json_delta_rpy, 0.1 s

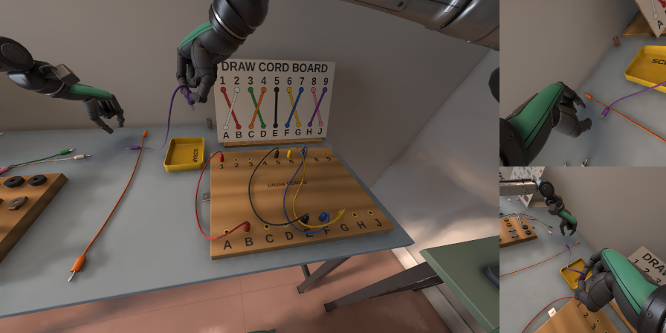R 553 26 1026, -14 27 -95, 87 49 1, 2, tips 18 34 106, 18 57 109, 7 45 63, -10 42 56, -22 42 51. L 725 279 887, 0 -2 -100, -90 43 -1, 12, tips 15 -28 124, 15 -66 125, 6 -43 74, -10 -40 66, -21 -39 59. Base. Camera 215 -18 1164, 71 -18 -69, -19 -98 6

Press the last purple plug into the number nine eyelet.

{"right": {"rotation": {"roll": 0.2, "pitch": 0.4, "yaw": -0.3}, "grip": 0.00}, "left": {"position": {"x": -0.3, "y": 0.9, "z": -3.7}, "rotation": {"roll": 0.5, "pitch": 0.1, "yaw": -0.1}}}
